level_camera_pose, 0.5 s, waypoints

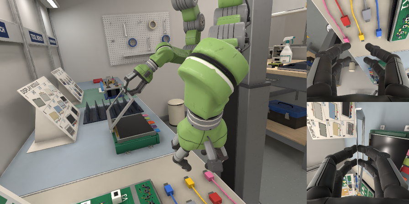R -144 195 813, -76 60 -24, 57 80 19, 0, tips 18 -5 146, 18 5 145, -18 5 145, -18 -6 146. L 77 271 372, -1 90 45, -100 0 -1, 31, tips 18 23 146, 18 -23 146, -18 -23 146, -18 22 146. Base. Camera 371, -3 30 95, 99 10 0
R464549453424560476557580519000t500500500i500500500m500500500r500500500 L519568343499590545400500499031t500500500i500500500m500500500r500500500 B500500500

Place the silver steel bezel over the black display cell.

R481564445407520470519598506000t500529479i500460468m500462471r500541466
